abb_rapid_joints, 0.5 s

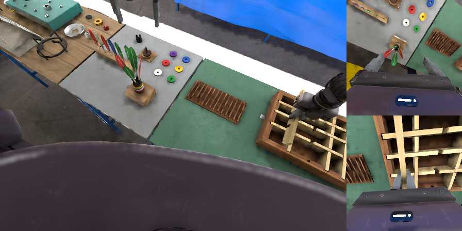R joints 88 74 -102 92 -76 -1 130, 444 -440 109, 0 0 -100, -37 -93 0, 12. L joints 130 23 -126 75 -83 39 133, 564 195 365, 0 0 -100, 0 -100 0, 110. Torso joints 819. Base. Camera 117 8 661, 42 7 -91, 17 -99 0
T_ROB_R: MoveAbsJ [87.5,74.0,-101.6,92.0,-75.9,-1.1,129.5], vmax, fine, tool0;
T_ROB_R: g_MoveTo 11.6;
T_ROB_L: MoveAbsJ [130.2,23.1,-126.1,75.5,-83.2,39.4,132.9], vmax, fine, tool0;
T_ROB_L: g_MoveTo 110.0;
Set_torso [818.6];
Set_base [0.0,0.0,0.0];

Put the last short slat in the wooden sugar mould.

T_ROB_R: MoveAbsJ [86.2,80.6,-100.8,82.3,-75.5,1.2,113.6], vmax, fine, tool0;
T_ROB_R: g_MoveTo 0.0;
T_ROB_L: MoveAbsJ [130.1,23.1,-126.1,75.4,-83.2,39.4,132.8], vmax, fine, tool0;
Set_base [0.0,-0.2,0.0];
